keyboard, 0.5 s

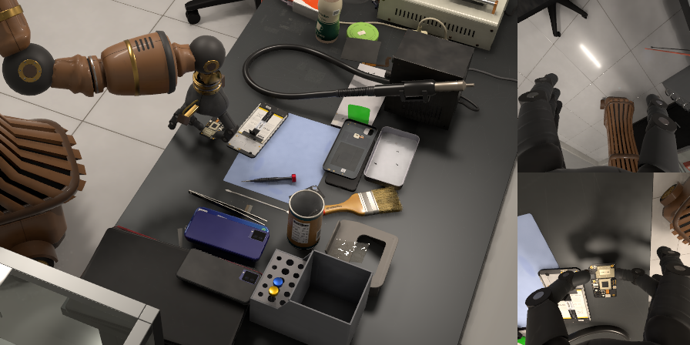R -77 1415 1268, 0 100 0, -86 0 51, 32, tips 0 -27 129, 23 82 143, 0 22 131, -23 83 142. L -128 1246 2045, 0 100 0, 37 0 -93, 126, tips 0 76 145, 23 -74 147, 0 -74 147, -23 -74 147. Camera 1438, 2 77 63, 100 -2 0

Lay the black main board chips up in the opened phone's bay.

R> d7 r18 s1 e10 x15
